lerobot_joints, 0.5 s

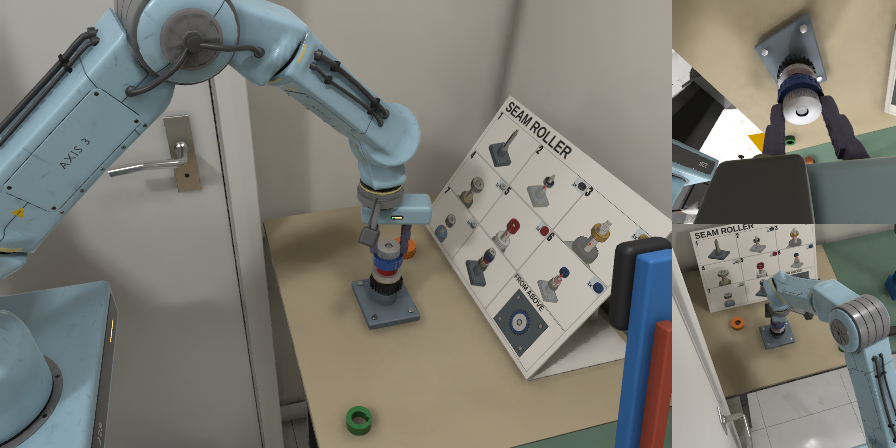R joints -7 44 10 91 -24 54 -69, 611 128 131, 0 0 -100, 97 -25 0, 36. Torso joints 541. Base. Camera 384 -504 668, 20 78 -60, 97 -24 0
{"j1.pos": -6.7, "j2.pos": 43.7, "j3.pos": 10.0, "j4.pos": 90.8, "j5.pos": -23.9, "j6.pos": 53.9, "j7.pos": -69.2, "grip.pos": 50, "t1.pos": 541.0, "forward.pos": 0.0, "left.pos": 0.0, "turn_left.pos": 0.0}

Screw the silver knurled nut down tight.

{"j1.pos": -7.4, "j2.pos": 43.6, "j3.pos": 9.1, "j4.pos": 91.0, "j5.pos": -22.9, "j6.pos": 53.7, "j7.pos": -65.7, "grip.pos": 0, "t1.pos": 541.0, "forward.pos": 0.0, "left.pos": -0.1, "turn_left.pos": 0.0}
